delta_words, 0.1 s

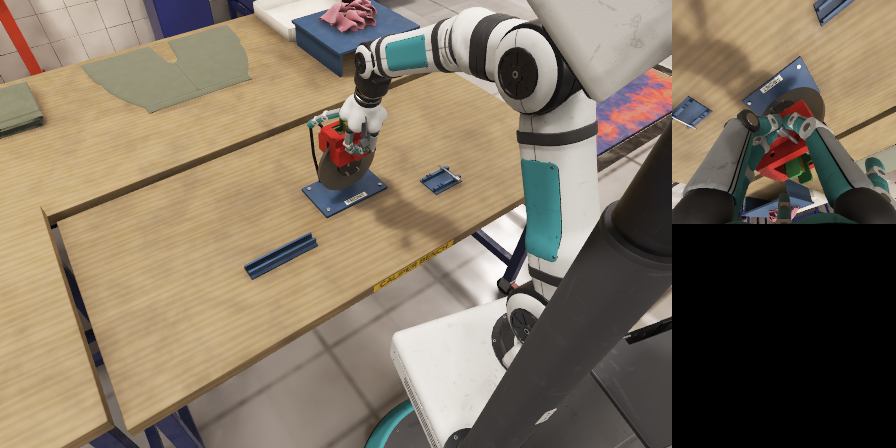R 36 671 868, -15 97 20, -54 -25 80, 151, tips 0 -17 147, 12 -6 150, 69 94 130, -69 95 130, -13 -6 151. Base. Camera 892, -1 74 67, 100 2 0

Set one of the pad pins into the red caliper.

R left 4 away 6 tipaway 0 close 15t500506497i489504494m500500500r500500500l511504494 B500500500
